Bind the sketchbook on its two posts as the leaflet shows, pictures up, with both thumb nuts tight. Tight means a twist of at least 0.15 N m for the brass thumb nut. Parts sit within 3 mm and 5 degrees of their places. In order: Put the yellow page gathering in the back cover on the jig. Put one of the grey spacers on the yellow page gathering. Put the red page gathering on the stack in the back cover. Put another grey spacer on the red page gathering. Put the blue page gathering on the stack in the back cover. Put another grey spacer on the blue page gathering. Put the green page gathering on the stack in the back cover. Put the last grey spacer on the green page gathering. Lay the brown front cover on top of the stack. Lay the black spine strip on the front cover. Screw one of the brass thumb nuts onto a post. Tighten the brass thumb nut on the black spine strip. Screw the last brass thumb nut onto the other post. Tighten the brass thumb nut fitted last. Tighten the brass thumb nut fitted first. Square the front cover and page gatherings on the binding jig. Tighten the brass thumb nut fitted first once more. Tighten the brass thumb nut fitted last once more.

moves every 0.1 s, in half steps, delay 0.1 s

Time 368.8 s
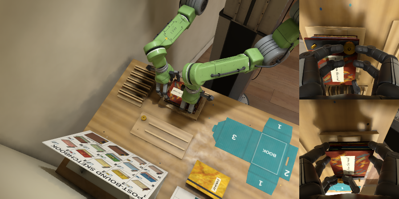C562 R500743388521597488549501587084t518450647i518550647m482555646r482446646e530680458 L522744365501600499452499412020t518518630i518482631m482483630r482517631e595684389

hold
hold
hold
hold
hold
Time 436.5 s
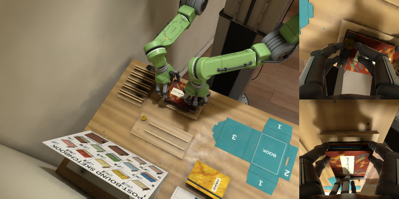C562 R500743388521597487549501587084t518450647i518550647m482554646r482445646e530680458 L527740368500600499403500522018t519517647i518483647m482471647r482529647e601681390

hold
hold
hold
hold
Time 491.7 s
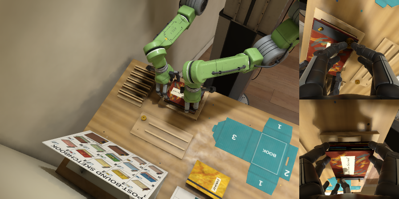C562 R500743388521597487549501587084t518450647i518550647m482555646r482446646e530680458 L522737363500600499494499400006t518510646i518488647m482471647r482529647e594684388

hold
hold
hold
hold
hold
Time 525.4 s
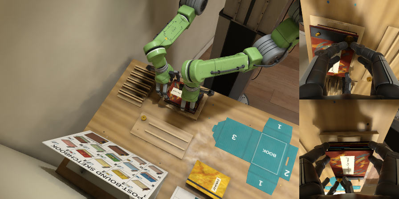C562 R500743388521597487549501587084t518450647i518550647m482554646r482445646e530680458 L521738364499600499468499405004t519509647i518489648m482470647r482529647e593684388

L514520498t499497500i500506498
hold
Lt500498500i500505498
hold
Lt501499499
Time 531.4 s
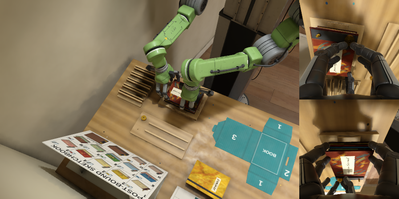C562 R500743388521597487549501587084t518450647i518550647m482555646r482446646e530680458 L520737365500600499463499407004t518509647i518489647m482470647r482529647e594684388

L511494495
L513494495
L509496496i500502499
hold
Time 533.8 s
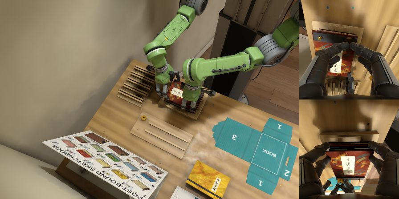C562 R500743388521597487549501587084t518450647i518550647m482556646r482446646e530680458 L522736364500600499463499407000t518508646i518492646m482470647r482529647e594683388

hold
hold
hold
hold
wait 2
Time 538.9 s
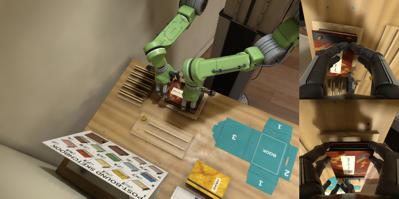C562 R500743388521597487549501587084t518450647i518550647m482556646r482446646e530680458 L522736364500600499463499407000t518508646i518492646m482470647r482529647e594683388

hold
hold
hold
hold
hold
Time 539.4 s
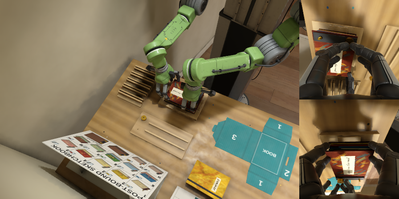C562 R500743388521597487549501587084t518450647i518550647m482556646r482446646e530680458 L522736364500600499463499407000t518508646i518492646m482470647r482529647e594683388

hold
hold
hold
L500502500
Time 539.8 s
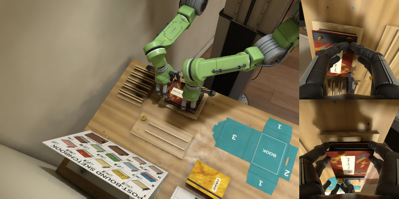C562 R500743388521597487549501587084t518450647i518550647m482556646r482446646e530680458 L522736364500600499463499407000t518508646i518492646m482470647r482529647e594683388

L503506501
L503510503
L505512502
L505512502
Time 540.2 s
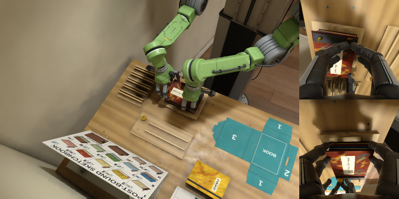C562 R500743388521597487549501587084t518450647i518550647m482556646r482446646e530680458 L522737364500600499463499407000t518508646i518492646m482470647r482529647e595683388

L507516501t500500501
Li500500501
hold
Lt500501501
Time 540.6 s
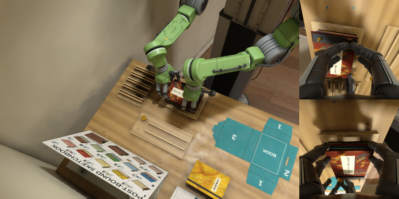C562 R500743388521597487549501587084t518450647i518550647m482555646r482446646e530680458 L523737364500600498463498407000t518507646i518492646m482470647r482529647e595684389

hold
Li500499501
hold
hold
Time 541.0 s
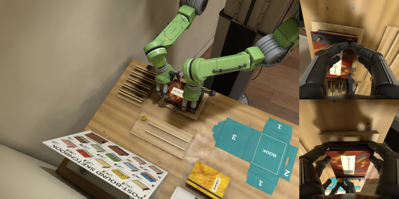C562 R500743388521597487549501587084t518450647i518550647m482556646r482446646e530680458 L523737364500600498463498407000t518508646i518492646m482470647r482529647e595684389

hold
Li500500501
hold
L504516500
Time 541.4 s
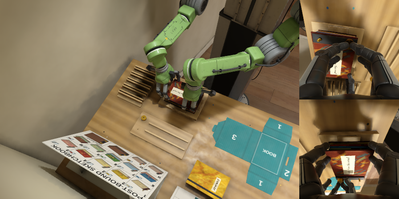C562 R500743388521597487549501587084t518450647i518550647m482556646r482446646e530680458 L523737365500600498463498407000t518508646i518492646m482470647r482529647e595684389

hold
hold
hold
hold
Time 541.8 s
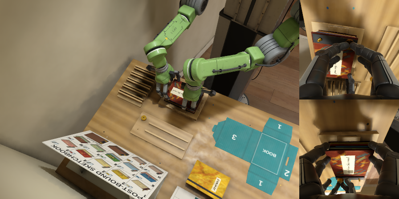C562 R500743388521597487549501587084t518450647i518550647m482556646r482446646e530680458 L523737365500600498463498407000t518508646i518492646m482470647r482529647e595684389

hold
hold
hold
hold
hold
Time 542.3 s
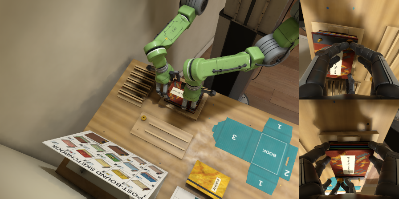C562 R500743388521597487549501587084t518450647i518550647m482556646r482446646e530680458 L523737364500600498463498407000t518508646i518492646m482470647r482529647e595684389

hold
hold
hold
hold
hold
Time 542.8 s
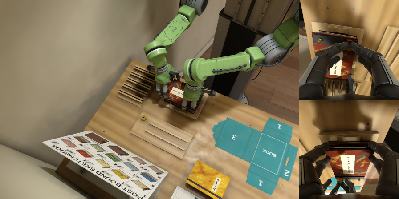C562 R501743388521597487549501587084t518450647i518550647m482556646r482446646e530680458 L523737364500600498463498407000t518508646i518492646m482470647r482529647e595684389

hold
hold
hold
hold
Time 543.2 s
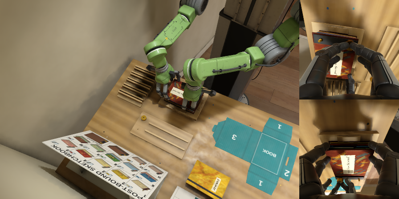C562 R501743388521597487549501587084t518450647i518550647m482556646r482446646e530680458 L523737364500600498463498407000t518508646i518492646m482470647r482529647e595684389

hold
hold
hold
hold
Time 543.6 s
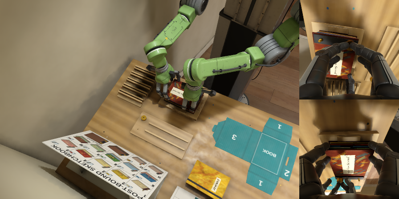C562 R501743388521597487549501587084t518450647i518550647m482555646r482446646e530680458 L523737364500600498463498407000t518508646i518492646m482470647r482529647e595684389

hold
hold
hold
hold
hold
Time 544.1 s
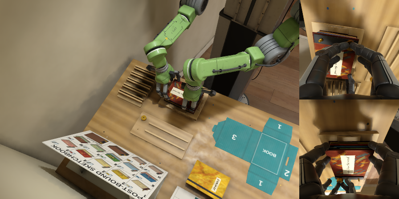C562 R501743388521597487549501587084t518450647i518550647m482556646r482446646e530680458 L523737364501600498463498407000t518508646i518492646m482470647r482529647e595683389

hold
hold
hold
hold
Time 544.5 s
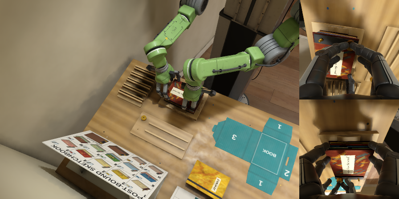C562 R501743388521597487549501587084t518450647i518550647m482555646r482446646e530680458 L523737364500600498463498407000t518508646i518492646m482470647r482529647e595684389

hold
hold
hold
hold
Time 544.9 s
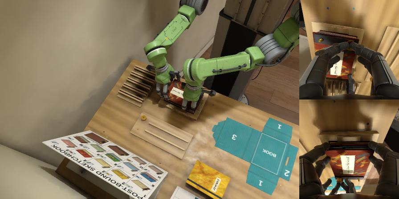C562 R501743388521597487549501587084t518450647i518550647m482555646r482446646e530680458 L523737365501600498463498407000t518508646i518492646m482470647r482529647e595684389

hold
hold
hold
hold
hold
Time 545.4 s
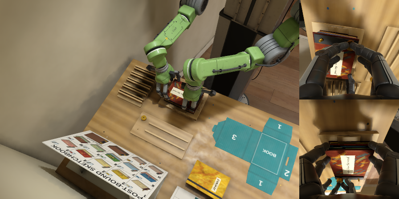C562 R501743388521597487549501587084t518450647i518550647m482555646r482446646e530680458 L523737365501600498463498407000t518508646i518492646m482470647r482529647e595684389

hold
hold
hold
hold
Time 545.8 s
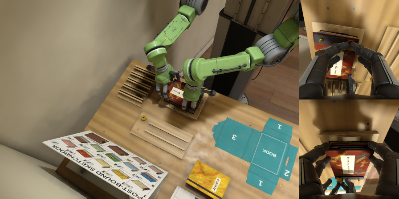C562 R501743388521597487549501587084t518450647i518550647m482555646r482446646e530680458 L523737365501600498463499407000t518508646i518492646m482470647r482529647e595683389

hold
hold
hold
R500508500
hold
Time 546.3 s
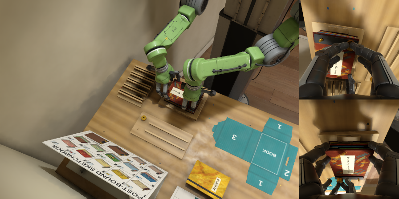C562 R501743388521597487549501587084t518450647i518550647m482555646r482446646e530680458 L523737365501600498463499407000t518508646i518492646m482470647r482529647e595683389

hold
hold
hold
hold
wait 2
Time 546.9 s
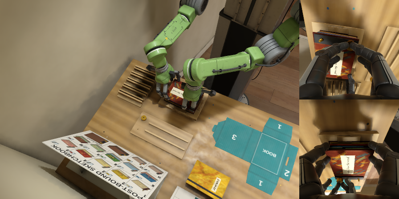C562 R501743388521597487549501587084t518450647i518550647m482555646r482446646e530680458 L523737365501600498463498407000t518508646i518492646m482470647r482529647e595683389

hold
hold
hold
hold
hold
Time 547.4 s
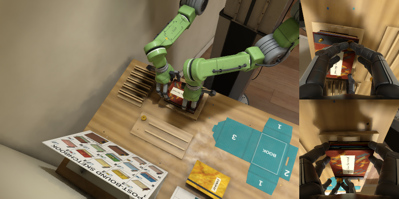C562 R501743388521597487549501587084t518450647i518550647m482555646r482446646e530680458 L523737365501600498463498407000t518508646i518492646m482470647r482529647e595684389

hold
hold
hold
hold
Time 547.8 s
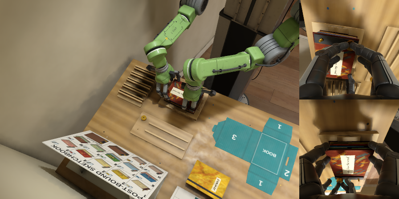C562 R501743388521597487549501587084t518450647i518550647m482555646r482446646e530680458 L523737365501600498463498407000t518508646i518492646m482470647r482529647e595683389

hold
hold
hold
hold
hold
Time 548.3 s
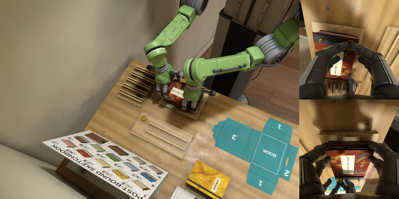C562 R501743388521597488549501587084t518450647i518550647m482555646r482446646e530680458 L523737365501600498463498407000t518508646i518492646m482470647r482529647e595683389

hold
hold
hold
hold
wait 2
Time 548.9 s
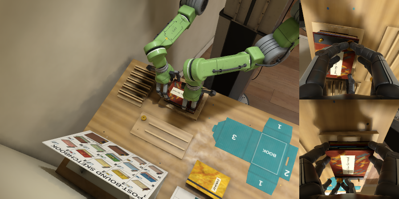C562 R501743388521597487549501587084t518450647i518550647m482555646r482446646e530680458 L523737365501600498463499407000t518508646i518492646m482470647r482529647e595683389

hold
hold
hold
hold
hold
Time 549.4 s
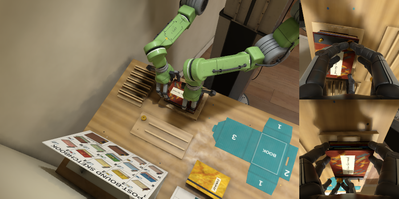C562 R500743388521597487549501587084t518450647i518550647m482555646r482446646e530680458 L523737365501600498463499407000t518508646i518492646m482470647r482529647e595683389

hold
hold
hold
hold
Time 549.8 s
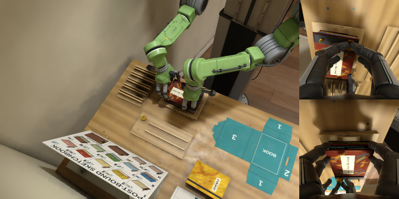C562 R501743388521597487549501587084t518450647i518550647m482555646r482446646e530680458 L523737365501600498463499407000t518508646i518492646m482470647r482529647e595683389

hold
hold
hold
hold
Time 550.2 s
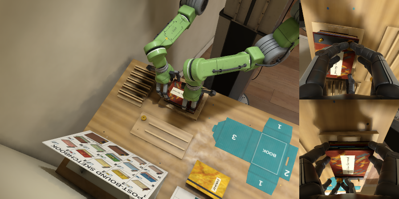C562 R501743388521597487549501587084t518450647i518550647m482555646r482446646e530680458 L523737365501600498463499407000t518508646i518492646m482470647r482529647e595684389

hold
hold
hold
hold
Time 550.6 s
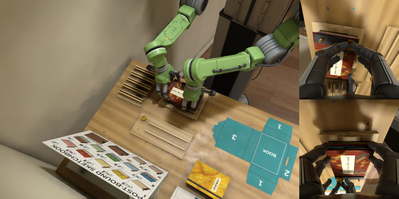C562 R501743388521597487549501587084t518450647i518550647m482555646r482446646e530680458 L523737365501600498463498407000t518508646i518492646m482470647r482529647e595683389

hold
hold
hold
hold
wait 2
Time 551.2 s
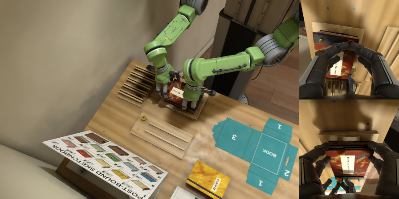C562 R501743388521597487549501587084t518450647i518550647m482555646r482446646e530680458 L523737365501600498463498407000t518508646i518492646m482470647r482529647e595684389

hold
hold
hold
hold
hold
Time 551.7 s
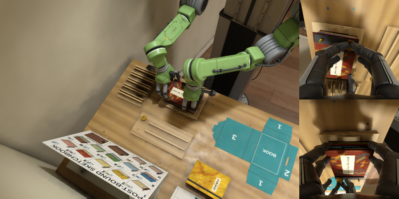C562 R501743388521597487549501587084t518450647i518550647m482555646r482446646e530680458 L523737365501600498463498407000t518508646i518492646m482470647r482529647e595683389

hold
hold
hold
hold
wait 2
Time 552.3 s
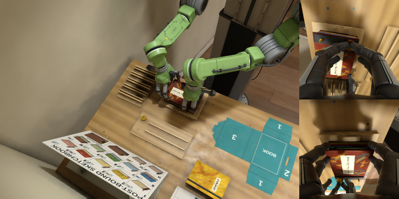C562 R500743388521597487549501587084t518450647i518550647m482555646r482446646e530680458 L523737365501600498463499407000t518508646i518492646m482470647r482529647e595683389

hold
hold
hold
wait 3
L502516499
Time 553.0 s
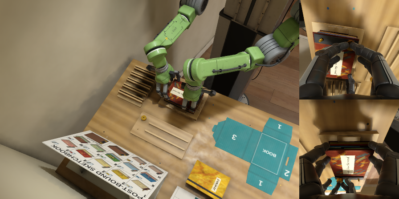C562 R501743388521597487549501587084t518450647i518550647m482555646r482446646e530680458 L523737365501600498463499407000t518508646i518492646m482470647r482529647e595683389

L499516498
L497516497
L496516500503508501500
L500518504503546501500
L506522510503590501500i500502500
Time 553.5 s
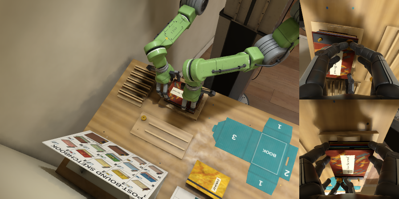C562 R501743388521597487549501587084t518450647i518550647m482555646r482445646e530680458 L522737364501600498462499408001t519508646i518491647m482470647r482529647e594683388

L512524512502618499500
L518524512502626499500
L524524510504628498500i500501501
L526528506504620498500
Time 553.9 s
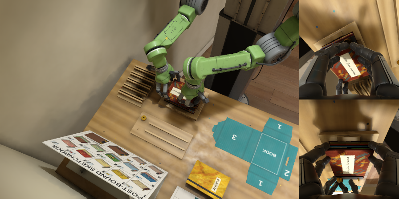C562 R501743388521597487549501587084t518450647i518550647m482555646r482445646e530680458 L523737366500600498410498456000t519508646i518492646m482471647r482529647e596682389

L518524501504578498500t500499500i500499503
L511524500504532498500t500498499i500498503
L504522500
Li500497503
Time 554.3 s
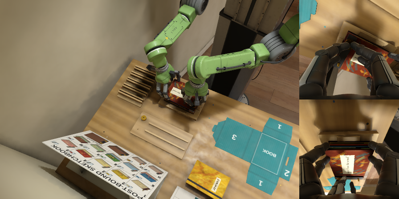C562 R501743388521597487549501587084t518450647i518550647m482554646r482445646e530680458 L526738367499600497400499510000t519510647i518493645m482471647r482529647e599681390

Lt499497499
Li500499503
hold
Lt500498500i500500503
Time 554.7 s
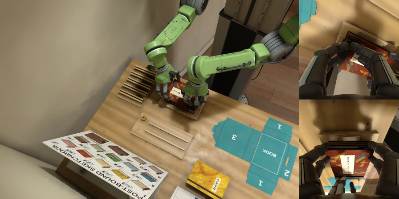C562 R501743388521597487549501587084t518450647i518550647m482555646r482445646e530680458 L526738367499600497400499510001t518509647i518492645m482471647r482529647e599681390

hold
hold
hold
hold
hold
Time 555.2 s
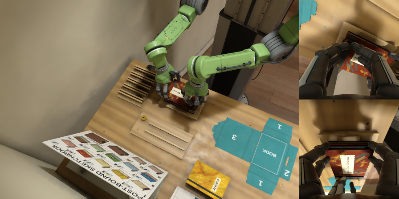C562 R501743388521597487549501587084t518450647i518550647m482555646r482445646e530680458 L526738367499600497400499510001t519509647i518493645m482471647r482529647e599681390

hold
hold
hold
hold
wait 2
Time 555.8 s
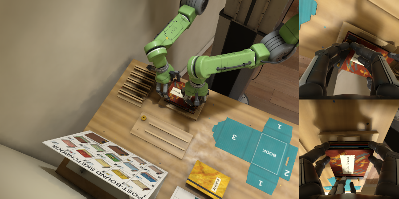C562 R501743388521597487549501587084t518450647i518550647m482555646r482445646e530680458 L526738367499600497400499510001t519509647i518493645m482471647r482529647e599681390

hold
hold
hold
hold
